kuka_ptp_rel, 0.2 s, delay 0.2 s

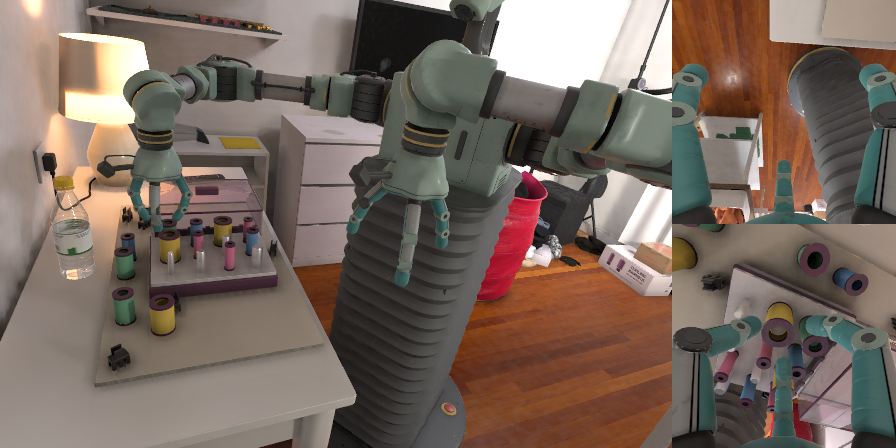R joints 89 58 -89 90 -125 107 -51, 518 -389 150, 1 2 -100, -66 -75 -2, 49, tips 0 -33 146, 28 16 146, -28 16 146. L joints 106 28 -90 108 -112 113 -47, 443 93 269, 0 0 -100, 0 -100 0, 142, tips 0 82 147, 71 -41 147, -71 -41 147. Torso joints 331. Base. Camera 950 280 553, -77 -46 -45, -56 81 14

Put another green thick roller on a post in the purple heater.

R: PTP_REL {A1 -0.47, A2 -1.40, A3 -1.28, A4 -4.34, A5 1.04, A6 -1.79, A7 -9.81}
R: GRIP(50.9)
L: PTP_REL {A1 0.01, A2 0.03, A3 0.02, A4 0.07, A5 0.00, A6 0.00, A7 0.05}
